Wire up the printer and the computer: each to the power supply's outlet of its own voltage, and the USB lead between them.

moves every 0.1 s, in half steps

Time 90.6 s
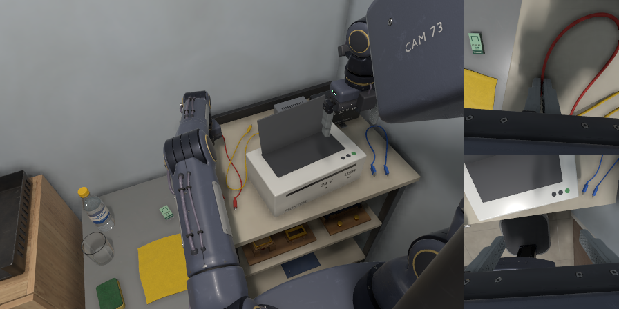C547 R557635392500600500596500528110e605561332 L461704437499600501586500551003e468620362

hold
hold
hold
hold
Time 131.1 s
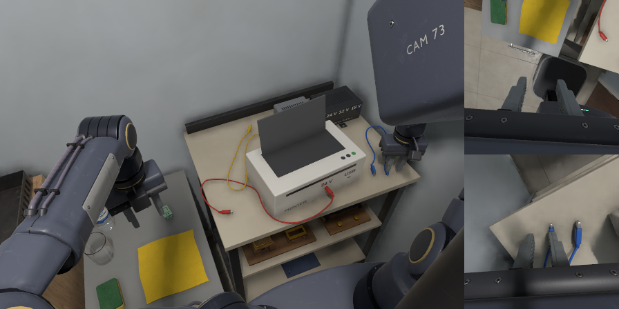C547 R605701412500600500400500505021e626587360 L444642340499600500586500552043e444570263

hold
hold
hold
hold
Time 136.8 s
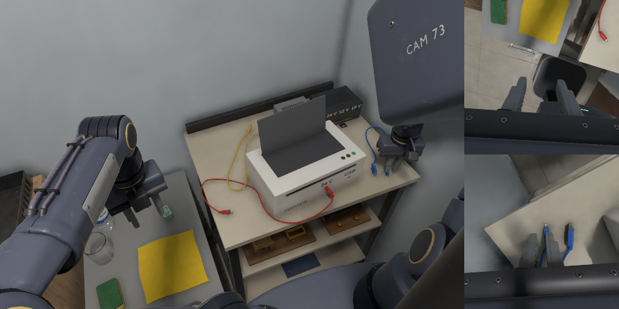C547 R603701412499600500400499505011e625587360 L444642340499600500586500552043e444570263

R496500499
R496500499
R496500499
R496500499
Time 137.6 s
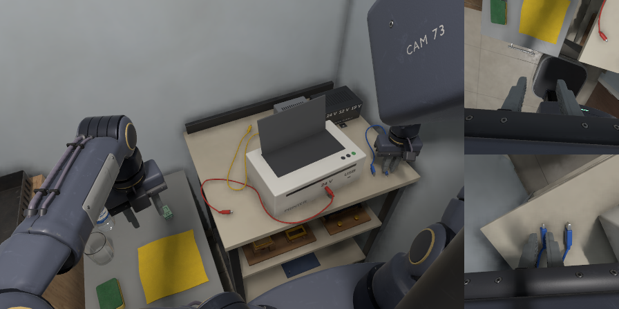C547 R601701412499600500400499505011e624587361 L444642340499600500586500552043e444570263

hold
R499502499
hold
R497502497
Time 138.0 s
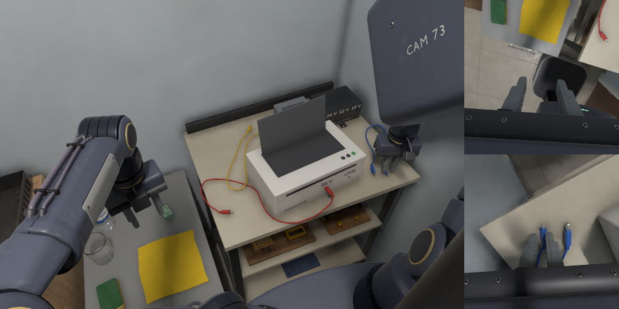C547 R601701412499600500400499505011e624587361 L444642340499600500586500552043e444570263

R499502499
R499502499
R499502499
R499502499
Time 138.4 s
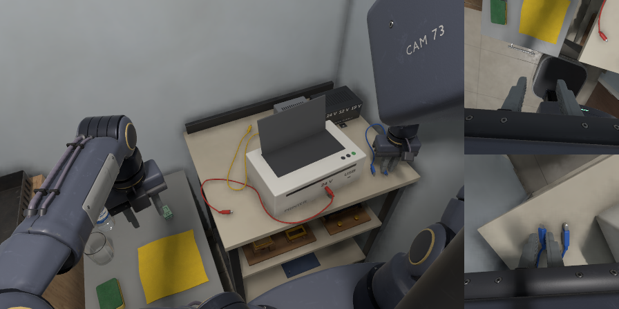C547 R600701412499600500400499505011e624587361 L444642340499600500586500552043e444570263

R499502499
R499502499
R499502499
hold
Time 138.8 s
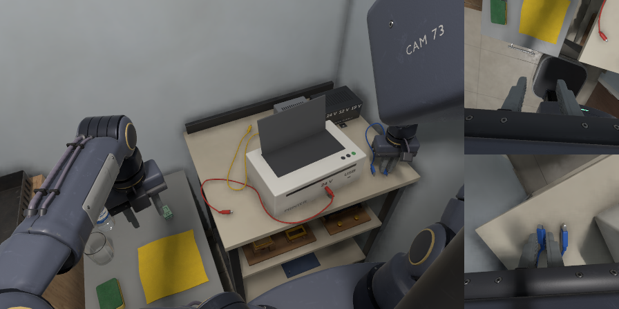C547 R599702412499600500400499505011e624587362 L444642340499600500586500552043e444570263

hold
hold
hold
hold
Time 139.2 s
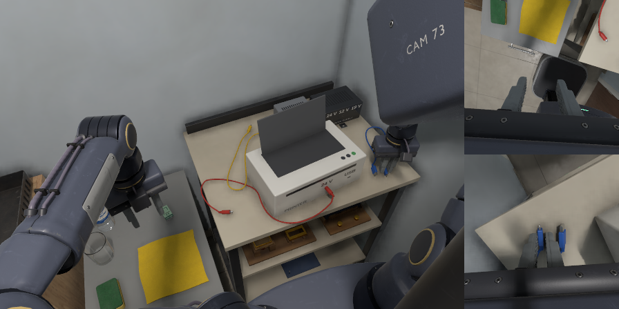C547 R599702412499600500400499505011e624587362 L444642340499600500586500552043e444570263

hold
R500498497
R500498494
R501500490
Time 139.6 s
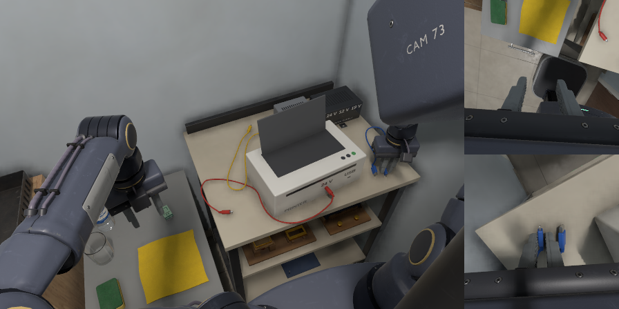C547 R599702411499600500400499505011e623587362 L444642340499600500586500552043e444570263

R501502487
R501504487
R501504487
R501504487
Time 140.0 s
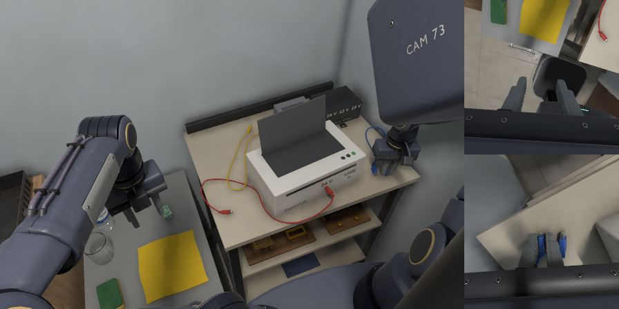C547 R599703409499600500400499505011e624586361 L444642340499600500586500552043e444570263

R501504487
R499504489
R501504490
R499502492
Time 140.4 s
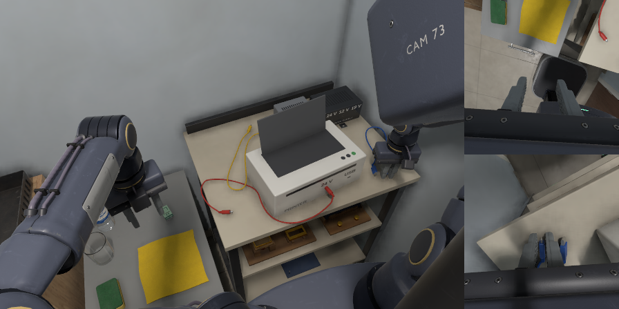C547 R600704407499600500400499505011e624586361 L444642340499600500586500552043e444570263

hold
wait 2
R500498497500500500489
hold
hold
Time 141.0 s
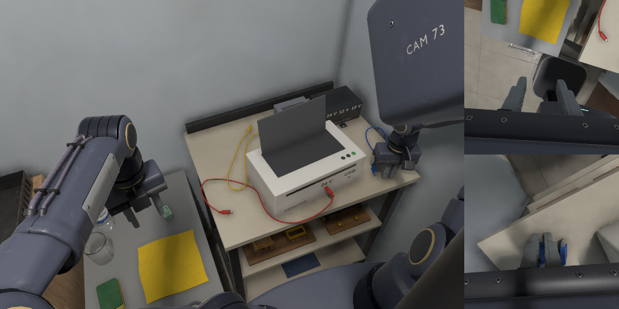C547 R599704407499600500400499505007e624586361 L444642340499600500586500552043e444570263

hold
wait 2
R500492497 L504500498
R498484496500502500500 L510500501
R497468495500504500500 L521500503501502499500
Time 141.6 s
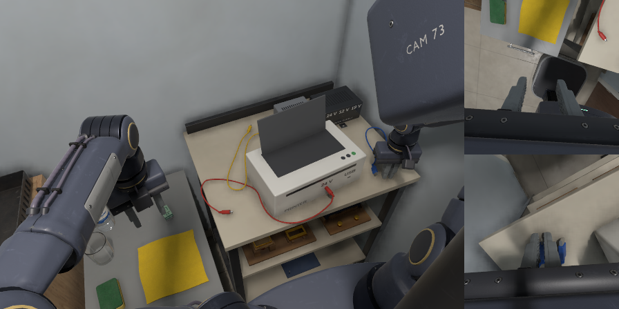C547 R599702406499600500400499506007e623585360 L445642341499600500586500552043e444569263

R497456495500508500500 L532500507503504497503
R495452493500512500500 L540500509504504496500
R495456493500516500500 L545500513504504496500
R494466495500522500500 L549500514504504496495
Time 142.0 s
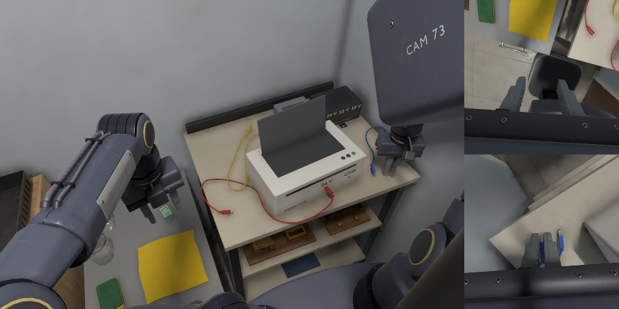C547 R598693405499600500401499515007e622580355 L453642343502600503587497549046e446568265

R494476495500528500500 L548502513503504497494
R494482495500530500500 L549502511504504496500
R494482495500530500500 L548502513504504496500
R493482496500530500500 L548500513504504496500
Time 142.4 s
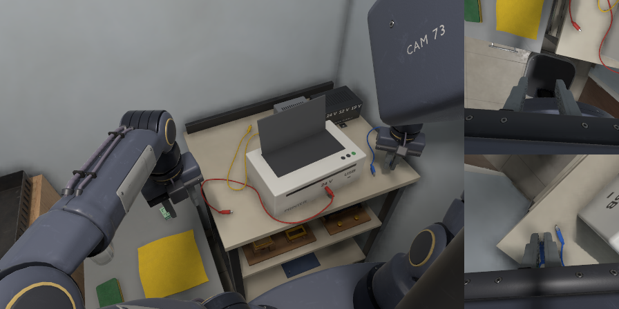C547 R597689405499600500406499535007e620577352 L463643346505600505588494547040e449566268

R493482496500532500500 L550500513504504496500
R494484495500530500500 L549500511504504496500
R493482496500530500500 L549502511504504496497
R493482496500530500500 L548502513504504496500
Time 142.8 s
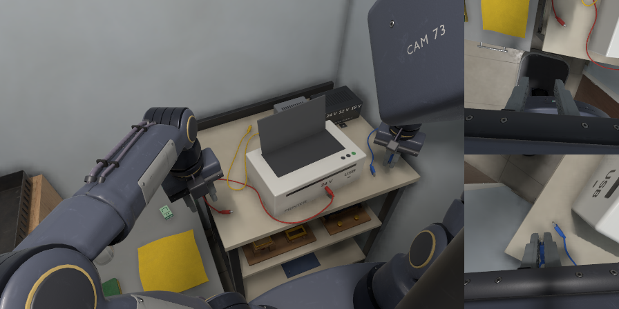C547 R596686404499600500416499555007e618575350 L473643349508599507589490544037e453564271

R493482496500532500500 L548502513504504496500
R494484495500532500500 L545500513504504496500
R494484495500530500500 L546500511504504496500
R493484496500530500500 L548500513504504496500
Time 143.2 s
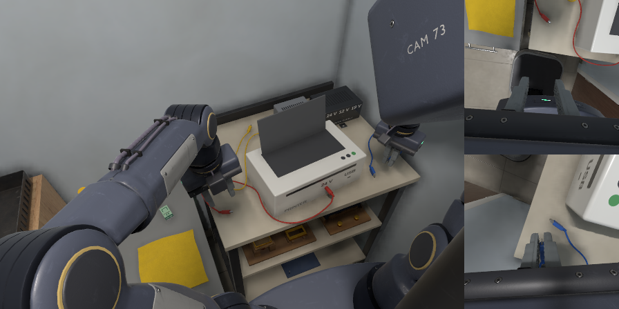C547 R594683404499600500430499572007e616573349 L483644352511599509590487541037e458561274

R491482495500532500500 L549502511503504497503
R493482496500532500500 L548500513504504496500
R494482495500530500500 L548500513504504496497e535490515
R494482495500530500500 L546500511504504496500
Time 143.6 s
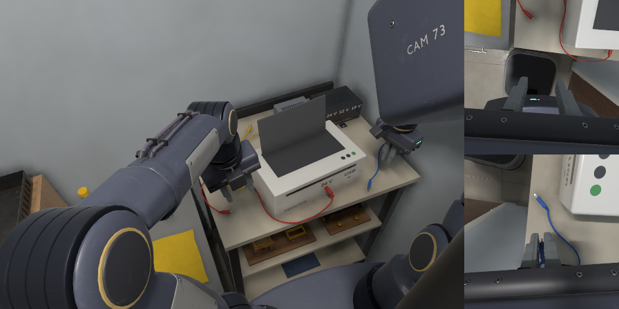C547 R593679403500600500448499585007e615571347 L492644355513599511591484538040e464559278

R493482493500530500500 L547500510504504496493
R491484495497530500500 L546502511504502496500
R491486495494530500500 L545502513502502494500
R487490494490528502500 L546504514502504494500
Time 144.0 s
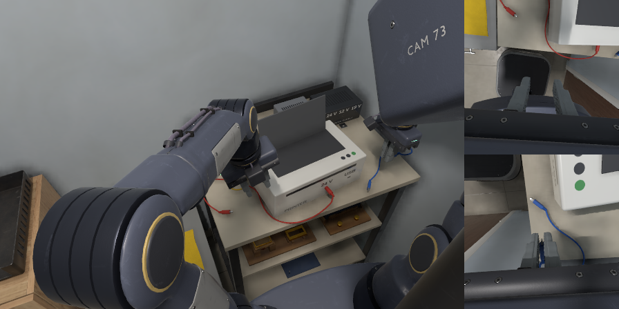C547 R591676402499600498468502595007e614570345 L502645358517598512591480536033e471557281

R485492492489528501500 L545506516504504493500
R485492490487528502500 L545510519505502491500
R484492491487528502500 L544510520505502491500
R484492491487528502500 L544510520504502493503
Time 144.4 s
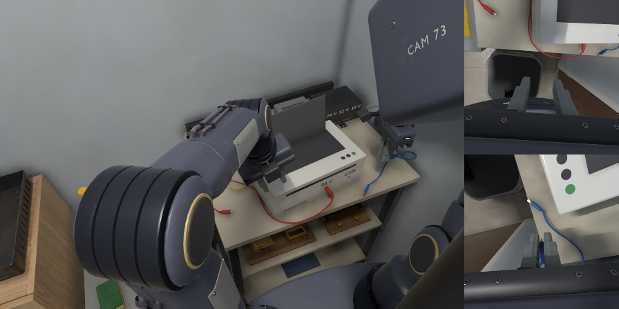C547 R588675401496599490487510599007e613571347 L512647362522596515591474534033e478556285

R485492492487528502500 L542510519504502493500
R487492491486526504500 L541512517505502491500
R484492491486526504500 L542512516505502491500e530500521
R482492490487528502500 L542512519505502491495
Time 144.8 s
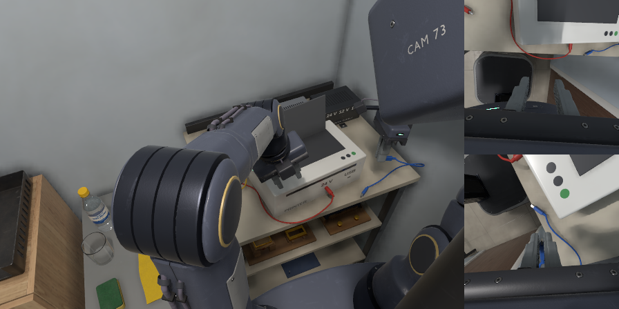C547 R585674400491598481506520598007e612572350 L520649366528595517589468532036e484556290

R483492493487528502500 L544510520502502491500
R484492491487528502500 L542510519502500491500
R484492491487528502500 L542510519505500491500
R484490491486528504500 L542510516505502491500
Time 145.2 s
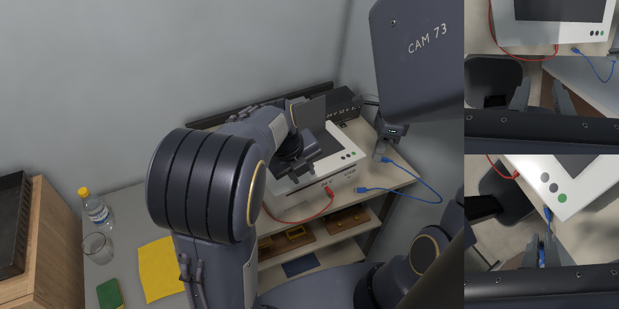C547 R582673398485596475525528593007e611572351 L529652371533592519588462530031e489557295

R484490491486528504500 L542510519505502491500
R484492491485528502500 L544510520504502493500
R483492493486526501500 L542508519502502491503
R483490493487526502500 L544508517504502490500
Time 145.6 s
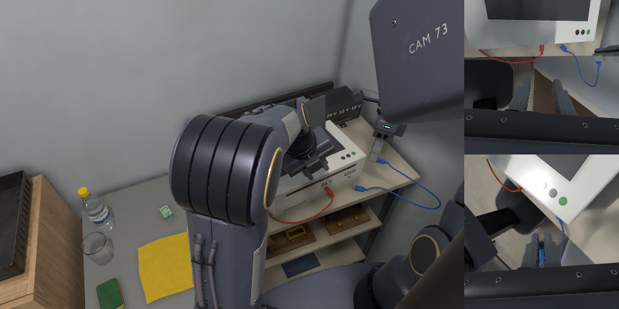C547 R579671397478592468541538583007e611573353 L539654375538590520586457528031e493558300

R483490493487528502500 L542510519505502491500
R483490493487528502500 L542510519505502491500
R483492493486528504500 L541510517504502493495
R481492491486526506500 L542510519505502491500
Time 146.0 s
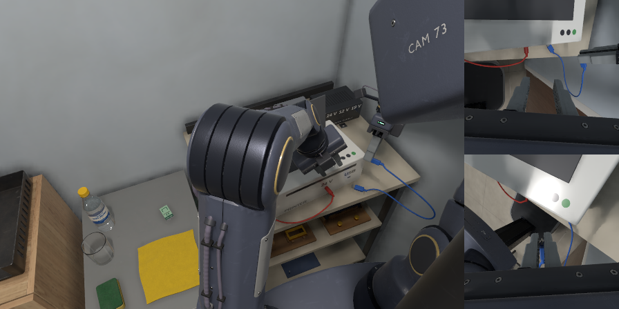C547 R576670396470589465556546569007e611574354 L548657379544587522584452526034e497560306

R480494490488526511500 L544510517505502491500
R477496490488524513500 L539510516502500491505e520512526
R477498490488524516500 L532506512502500494500
R475498489490522518500 L523504507502502494500
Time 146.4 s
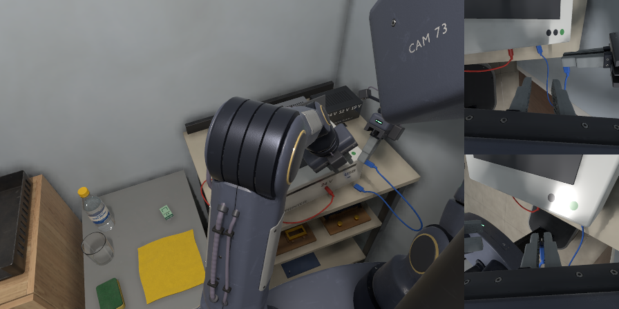C547 R571669394455582464561557554007e613574354 L555659383548585524581447524029e501562311

R475496489490522518500 L514502505
R474496490490522518500
R478498491490522518500
R478498491490524518500
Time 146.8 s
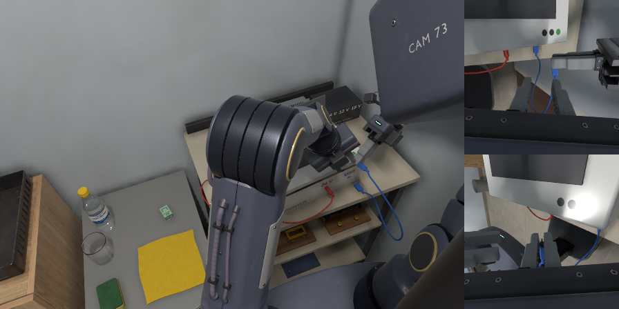C547 R567669393440573467561569540007e615575354 L557659384549584524581446523029e501563313

R478496491490524518500
R475496492487522518500
R477496490488522519500 L500498497
R478498491490522518500
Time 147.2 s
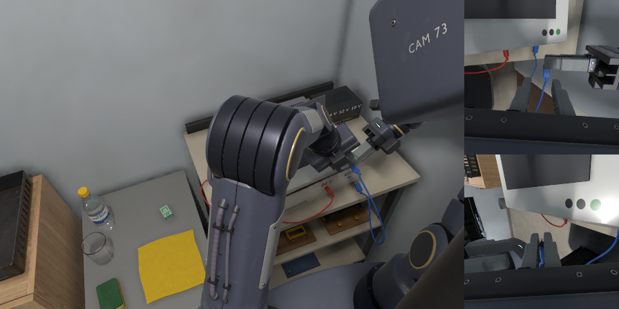C547 R562669391426561472556579524007e618577354 L557659384549584524581446523029e501563313

R483496493492520515500
R484496494492514512500
R490496496496510507500
hold
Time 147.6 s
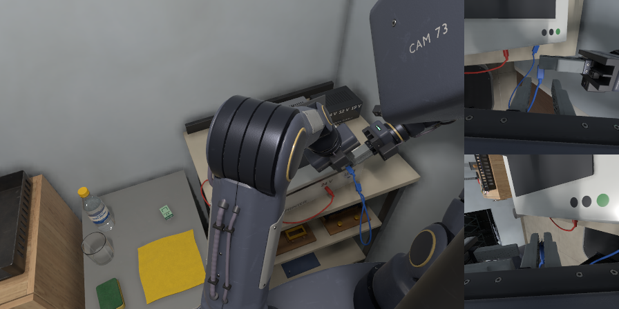C547 R559668391419555477552584516007e619578354 L557659384549584524581446523029e501563313

hold
hold
hold
hold
L496498496
